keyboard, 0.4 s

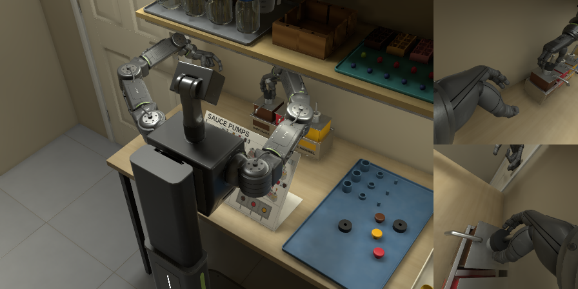R 142 1191 1660, 0 100 -1, -49 1 87, 54, tips 12 6 104, 20 73 106, 5 73 105, -9 34 55, -18 33 50. L -82 1148 1778, 39 77 -51, -80 0 -60, 49, tips 13 -8 104, 20 -70 106, 5 -70 106, -8 -34 55, -18 -33 50. Base. Camera 1391, -4 66 75, 100 6 0

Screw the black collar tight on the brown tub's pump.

R> q2 x1 L> x1
